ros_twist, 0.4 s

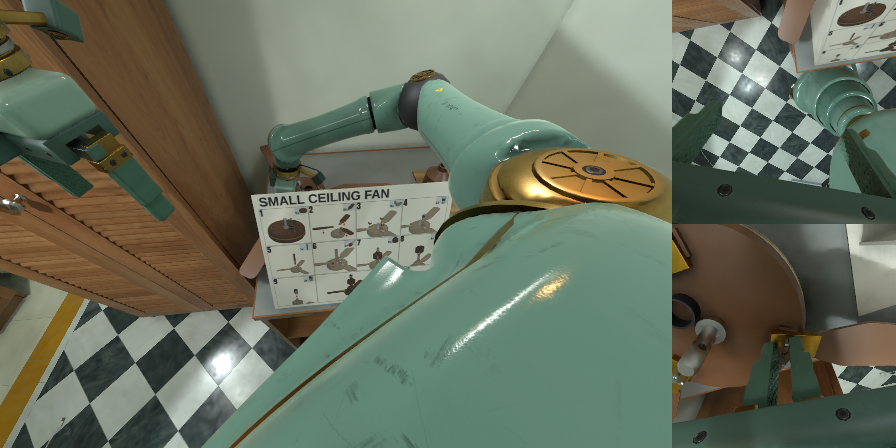R 515 -270 886, 11 10 -99, -67 74 0, 12. L 404 -4 1208, 0 0 -100, -89 -46 0, 110. Base. Head -46 54. Camera 106 -52 1394, 40 -42 -81, -72 -70 0

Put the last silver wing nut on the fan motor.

right_twist: {linear: {x: -0.001, y: 0.001, z: -0.003}, angular: {x: -0.01, y: 0.00, z: -0.86}}
right_gripper: {position: 0.000}
left_twist: {linear: {x: 0.000, y: 0.000, z: 0.000}, angular: {x: 0.00, y: 0.00, z: 0.00}}
left_gripper: {position: 0.110}
cmd_vel: {linear: {x: 0.000, y: 0.000}, angular: {z: 0.000}}
head: {pan: 0.00, tilt: 0.00}
